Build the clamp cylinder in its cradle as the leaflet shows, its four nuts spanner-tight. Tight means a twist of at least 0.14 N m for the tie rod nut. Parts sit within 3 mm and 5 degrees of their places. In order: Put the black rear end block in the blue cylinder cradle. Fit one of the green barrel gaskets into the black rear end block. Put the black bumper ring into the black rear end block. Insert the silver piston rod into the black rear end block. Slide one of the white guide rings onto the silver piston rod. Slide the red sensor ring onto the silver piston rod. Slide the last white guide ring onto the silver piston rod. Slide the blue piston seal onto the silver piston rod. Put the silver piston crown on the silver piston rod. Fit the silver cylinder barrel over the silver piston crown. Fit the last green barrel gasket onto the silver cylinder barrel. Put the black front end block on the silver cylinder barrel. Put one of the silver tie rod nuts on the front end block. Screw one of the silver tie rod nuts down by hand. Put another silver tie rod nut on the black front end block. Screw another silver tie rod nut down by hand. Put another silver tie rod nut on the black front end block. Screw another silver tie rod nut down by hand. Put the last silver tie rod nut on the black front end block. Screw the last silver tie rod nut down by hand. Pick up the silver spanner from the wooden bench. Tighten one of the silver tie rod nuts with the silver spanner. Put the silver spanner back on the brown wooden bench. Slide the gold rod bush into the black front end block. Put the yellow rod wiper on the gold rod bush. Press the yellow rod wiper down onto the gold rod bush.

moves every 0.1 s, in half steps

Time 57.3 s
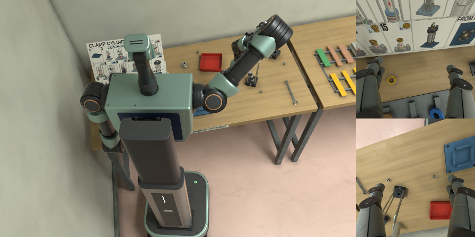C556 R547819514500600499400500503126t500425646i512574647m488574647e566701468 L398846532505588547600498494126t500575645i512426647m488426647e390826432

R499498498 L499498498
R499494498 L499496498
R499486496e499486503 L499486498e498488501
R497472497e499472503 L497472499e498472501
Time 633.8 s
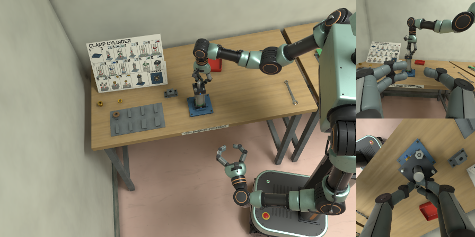C556 R500817512499600500414500552003t500489645i512508645m488510647e577765493 L526809413485491598599498515029t500524629i512477631m488477631e608784343

R499496498500578500500t500505498i500499500m500495498
R499498498500598500500
R499496498500606500500
R500496500500592500500t500506498m500494498
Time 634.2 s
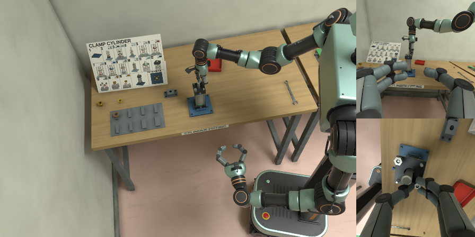C556 R499817512500600500467500594003t500489645i512509646m488510647e577764493 L526809413485491598599498515029t500524629i512477631m488477631e607784343

R500498500500566500500i500499500
R500498500501538502500t500503499m500497499
R503498501501516502500t500500499i500501500m500499500
Rt500498500i500502500m500501500
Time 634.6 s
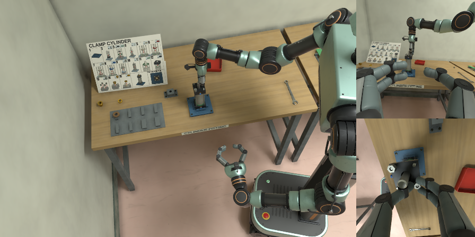C556 R498817513499600500491500600005t500488645i512509646m488511647e577764493 L526809413485491598599498515029t500524629i512477631m488477631e607784343

Rt500497500i500503500m500503500
R502498499t500497500i500504500m500504500
Ri500504500
hold
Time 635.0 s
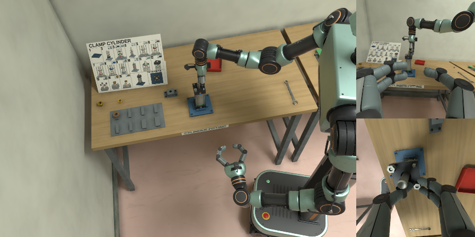C556 R498817513499600500490500600012t500485645i512512646m488515647e577764493 L526809413485491598599498515029t500524629i512477631m488477631e607784343

Rt500499500
R504498499500492500500i500502501m500500499
R504498499500476500500
R504500499500452500500
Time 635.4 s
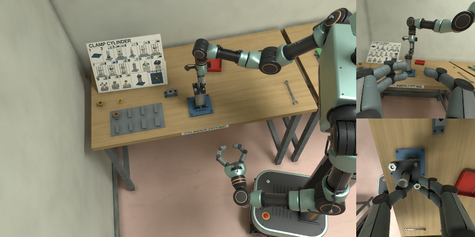C556 R499817513499600500479500598013t500484645i512514646m488515646e577765493 L526809413485491598599498515029t500524629i512477631m488477631e608784343

R504500499500422500500
R504498501500402500500
R505498502500394500500
R505498502500408500500
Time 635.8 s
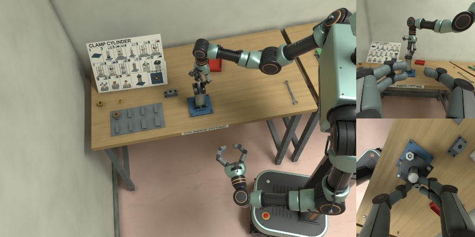C556 R500818512499600499421500562013t500484645i512514646m488515646e577765493 L526809413485491598599498515029t500524629i512477631m488477631e608784343

R503498501500434500500
R503498501500462500500
hold
R504498499500496500500
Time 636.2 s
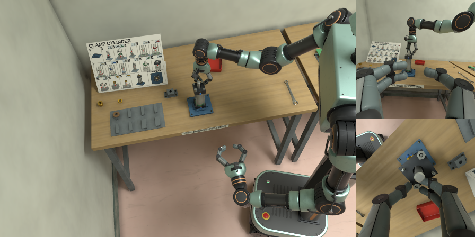C556 R500818513500600499409500541013t500484645i512514646m488515646e577765494 L526809413485491598599498515029t500524629i512477631m488477631e607784343

hold
R502498499t500505500i500495500m500496500
hold
Rt500505500i500495500m500496500
Rt500499500i500495500m500495500
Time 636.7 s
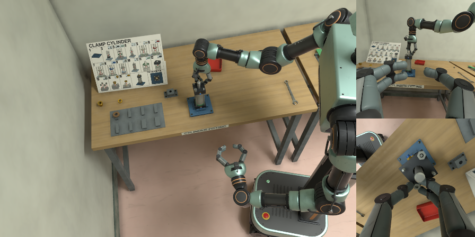C556 R500818512500600499409500541007t500488646i512510647m488512647e577765494 L526809413485491598599498515029t500524629i512477631m488477631e607784343

Rt500499500i500495500m500499500
Ri500494500
R504498499500508500500t500505498i500499499m500498499
R504498499500524500500t500509497i500499498m500495498
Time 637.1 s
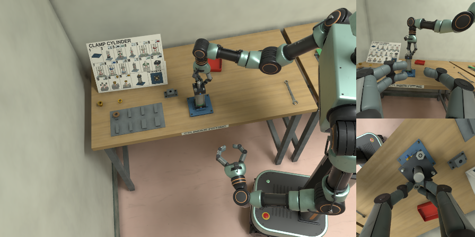C556 R500818512500600499411500545005t500487646i512507647m488511647e577765494 L526809413485491598599498515029t500524629i512477631m488477631e607784343

R504498499500548500500i500499498
R502496499500578500500i500498499m500494498
R500496500500598500500t500506498i500497499
R501498502500606500500
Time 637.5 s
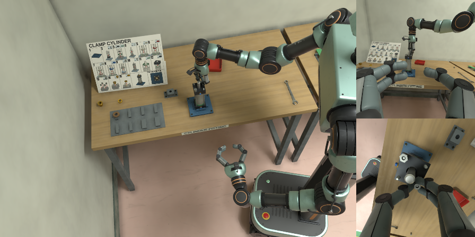C556 R499818512500600499450500587004t500489645i512507646m488511647e577765493 L526809413485491598599498515029t500524629i512477631m488477631e608784343

R501498502500592500500
R501498502500566500500
R501498502501538502500t500503499i500499500m500496499
R501498502501516502500t500501500i500501500m500499500
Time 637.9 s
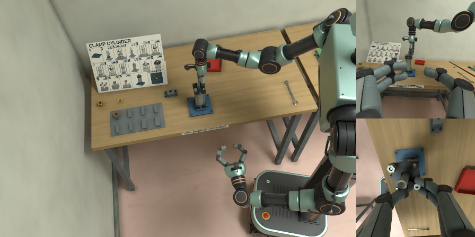C556 R498818513499600500490500599004t500488646i512506646m488512647e577764494 L526809413485491598599498515029t500524629i512477631m488477631e608784343

R503498501500504500500t500499500i500503500m500501500
Rt500497499i500504500m500503499
Rt500496499i500505500m500504499
Ri500505501m500504500
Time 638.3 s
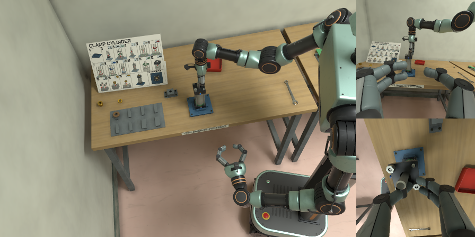C556 R498818513499600500490500600009t500485645i512509646m488514646e576764494 L526809413485491598599498515029t500524629i512477631m488477631e607784343

Rt500498500m500502500
Ri500504500
Ri500503500m500499500
hold
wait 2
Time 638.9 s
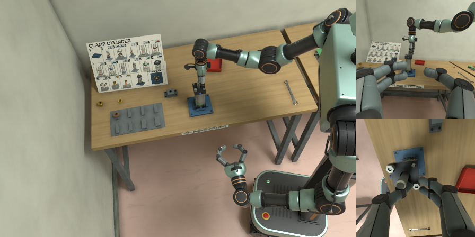C556 R498818513499600500490500600014t500484645i512514646m488515647e577764494 L526809413485491598599498515029t500524629i512477631m488477631e608784343

R504488499i500501500
R506478498m500501500
R512472504500502500500
R521474512
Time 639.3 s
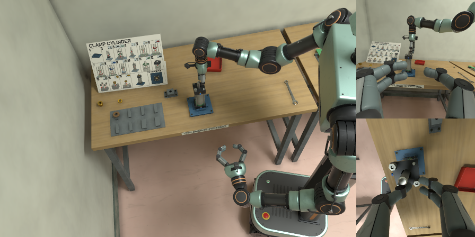C556 R499814513499600500491500600015t500484645i512515646m488515647e577765494 L526809413485491598599498515029t500524629i512477631m488477631e608784343

R538480523500504500500
R554490532500508500500
R564500537500510500500
R566508536500510500500
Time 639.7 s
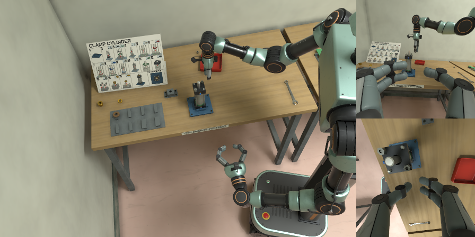C556 R507812518499600500495500600015t500484645i512515646m488516647e586769499 L526809413485491598599498515029t500524629i512477631m488477631e607784343

R565516534500510500500
R562520531500510500500
R563524529500510500500
R563526529500510500500
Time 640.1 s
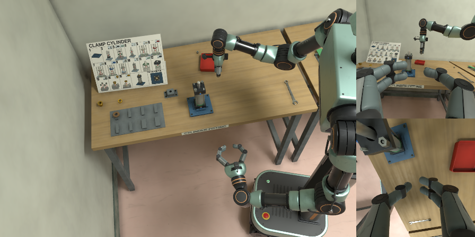C556 R520816525499600500502500600015t500484645i512515646m488516647e599774506 L526809413485491598599498515029t500524629i512477631m488477631e607784343

R564528531499510498500
R564528531499510498500t500499500i500501500
R561528529500510500500
R564530531500510500500
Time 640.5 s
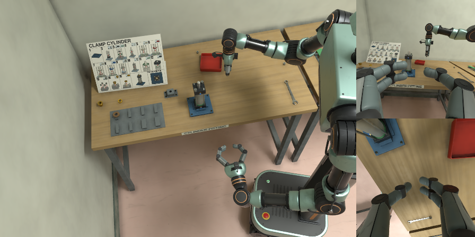C556 R535823533499600500510500599016t500483645i512516646m488516647e613775513 L526809413485491598599498515029t500524629i512477631m488477631e607784343

R564528531500510500500
R562528533500510500500
R564528533500510500500
R564528533500510500500
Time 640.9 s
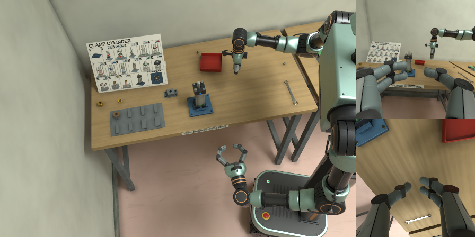C556 R548829540500600500517500598016t500483645i512516646m488516647e626772521 L526809413485491598599498515029t500524629i512477631m488477631e607784343

R562526531500510500500
R559524530500510500500t500499500i500501500m500501500
R561522529500510500500
R566520532500510500500
